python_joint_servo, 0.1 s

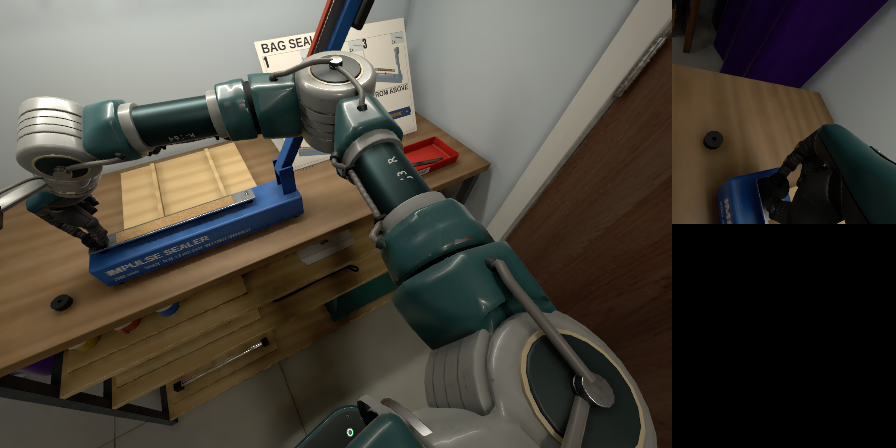R joints 99 20 -95 88 -103 57 -143, 598 104 100, 1 0 -100, 79 62 1, 10, tips 15 30 124, 16 66 125, 7 43 71, -10 40 62, -21 39 56. Torso joints 515. Base. Camera 115 -50 472, 51 -40 -77, -62 -79 0
arm.servo_j([1.725, 0.343, -1.662, 1.543, -1.805, 0.987, -2.496])
arm.gripper.move(0.010)
arm.move_thumb(0.015, 0.030, 0.124)
arm.move_index(0.016, 0.066, 0.125)
arm.move_middle(0.007, 0.043, 0.071)
arm.move_ring(-0.010, 0.040, 0.062)
arm.move_little(-0.021, 0.039, 0.056)
torso.move(0.515)
base.move(0.000, 0.000, 0.000)

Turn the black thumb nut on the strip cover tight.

arm.servo_j([1.721, 0.325, -1.650, 1.567, -1.906, 1.071, -2.294])
arm.gripper.move(0.000)
arm.move_thumb(0.017, 0.044, 0.120)
arm.move_index(0.018, 0.051, 0.121)
arm.move_middle(0.007, 0.043, 0.068)
arm.move_ring(-0.010, 0.040, 0.059)
arm.move_little(-0.020, 0.039, 0.054)
torso.move(0.514)
